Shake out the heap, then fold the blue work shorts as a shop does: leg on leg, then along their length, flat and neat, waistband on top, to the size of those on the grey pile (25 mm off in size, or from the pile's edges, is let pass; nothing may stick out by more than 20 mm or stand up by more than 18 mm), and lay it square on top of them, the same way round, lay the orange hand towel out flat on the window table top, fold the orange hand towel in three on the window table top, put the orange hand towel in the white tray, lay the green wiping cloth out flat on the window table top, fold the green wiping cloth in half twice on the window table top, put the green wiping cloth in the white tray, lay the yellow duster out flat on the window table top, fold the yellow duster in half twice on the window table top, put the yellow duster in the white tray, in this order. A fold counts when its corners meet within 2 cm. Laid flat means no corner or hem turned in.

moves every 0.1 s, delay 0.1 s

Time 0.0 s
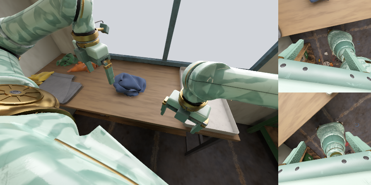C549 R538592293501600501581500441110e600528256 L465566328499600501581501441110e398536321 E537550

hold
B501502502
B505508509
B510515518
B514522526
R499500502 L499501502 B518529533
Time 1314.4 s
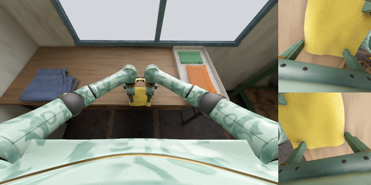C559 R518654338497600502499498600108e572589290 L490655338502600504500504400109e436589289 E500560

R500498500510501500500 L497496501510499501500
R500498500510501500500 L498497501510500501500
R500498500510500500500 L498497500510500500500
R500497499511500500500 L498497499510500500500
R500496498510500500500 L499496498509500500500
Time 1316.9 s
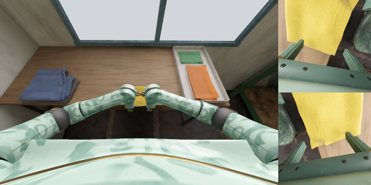C559 R518653324497596529500471596103e584596278 L490654324502595530501530404110e424597277 E500560

R498484495502500500488
R497484499502500500500
R497486505502500500481
R498491516503500500500
R499496526503500500491
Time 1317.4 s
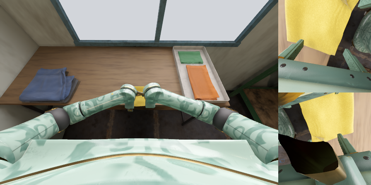C559 R517645323497595532500468595063e584596278 L490654324502595530501530404110e424597277 E500560

R500500527
R500503523501500500496
R500505517
R501505513
R501503508
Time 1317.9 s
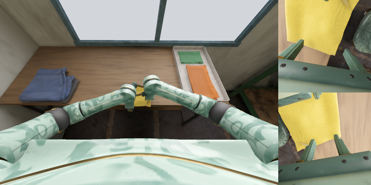C559 R517646336497594535500465594050e581593283 L490654324502595530501530404110e424597277 E500560

hold
hold
hold
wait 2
R497501496498500500500
R494502493495500500500
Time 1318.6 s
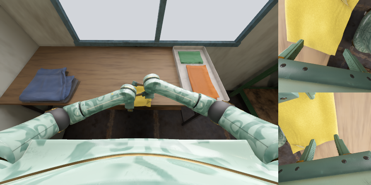C559 R517647338497594535500465594050e581593284 L490654324502595530501530404110e424597277 E500560

R496503491494500500500
R500503491494500500500
R502503490494500500500
R503502491495500500500
R503502491495500500500
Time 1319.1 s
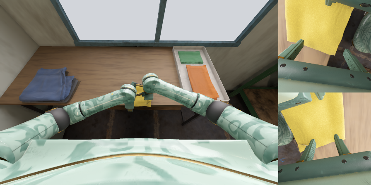C559 R516648333497597526500474597050e579593284 L490654324502595530501530404110e424597277 E500560

R503502491494500500500
R503503493493500500500
R503504494492500500500
R503505494492500500500
R503505494492500500500
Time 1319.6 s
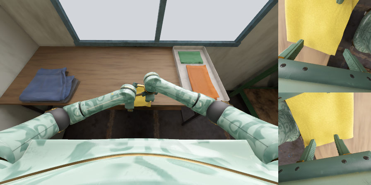C559 R517650329497599514500486599050e579593284 L490654324502595530501530404110e424597277 E500560

R501504496492500500500
R500503497493500500500
R500503498495500500500
R500502499497500500500
R500501499498500500500
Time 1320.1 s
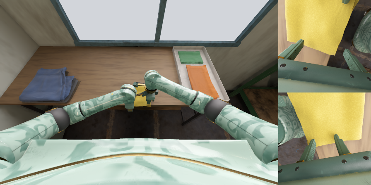C559 R518652327497600501500499600050e578592285 L490654324502595530501530404110e424597277 E500560

hold
hold
hold
R500501500
R500503500
R500504500
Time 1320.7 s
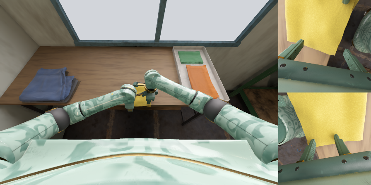C559 R518653327497600500500500600050e577592286 L490654324502595530501530404110e424597277 E500560

R500504500
R500504499
R500504499
R500504499
hold
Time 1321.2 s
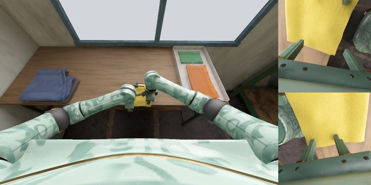C559 R518655328497600500500500600050e577593285 L490654324502595530501530405110e424597277 E500560

hold
hold
hold
hold
R500503499
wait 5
R500504499
hold
R500503499
hold
hold
hold
hold
R500499499501500500500
R500497498502500500500
R500494498503499500500
R500491499503499500507
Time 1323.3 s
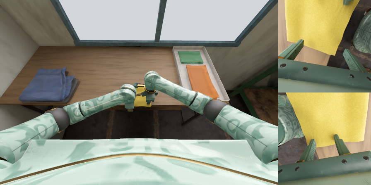C559 R518654327497600502499498600050e577593285 L490654324502596530501530404110e424597277 E500560

R501490499505500500500
R500489498508500500512 L500500500
R500489497510500500500
R500489497511500500521
R499492492511500500500
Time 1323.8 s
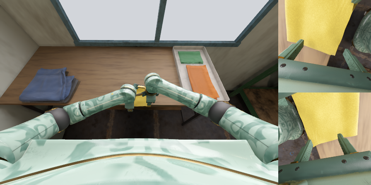C559 R518648326497599515499485599083e581593283 L490654324502595530501530404110e424597277 E500560

R500495487510500500512
R500501488507500500500
R501506492504500500503
R500511497
R500514500
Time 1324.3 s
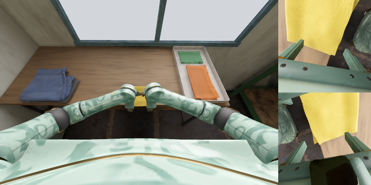C559 R518648322497596528499472596105e585595278 L490654324502595530501530404110e424597277 E500560

R500513501499500500500
R500510500
R500506500
hold
hold
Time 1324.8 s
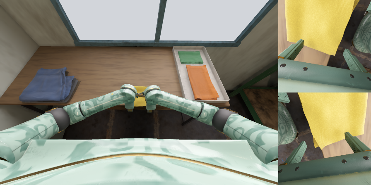C559 R518654322497596527499472596105e585596277 L490654324502595530501530404110e424597277 E500560

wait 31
R500500502499500500500 L500500502
R500500505 L500500504499500500500
R499500507498500500500 L500500505498500500500
R499501508 L500500505498500500500
R499501508498500500500 L500500505
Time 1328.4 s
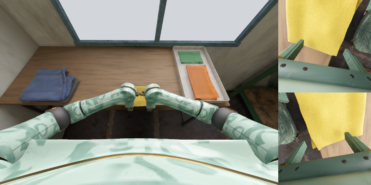C559 R518654324497597526499474597105e584596278 L490655325501596528501528404110e425596278 E500560

R499501506 L500501504498500500500
R499501505498500500500 L500501503497500500500
R500501504497500500500 L500501503497500500500
R500500503497500500500 L500501504497500500500
R500500503497500500500 L500501504497500500500
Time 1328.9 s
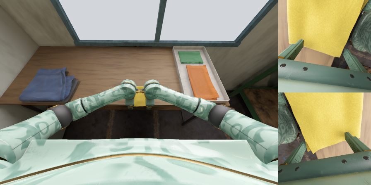C559 R518655327497598522499478598105e581595281 L490655327501597524501524403110e426595280 E500560

R500501503497500500500 L500500503497500500500
R500501503497500500500 L501500503497500500500
R499500503497500500500 L501500503497500500500
R500499503497500500500 L500500503498500500500
R500499503 L500500503498500500500
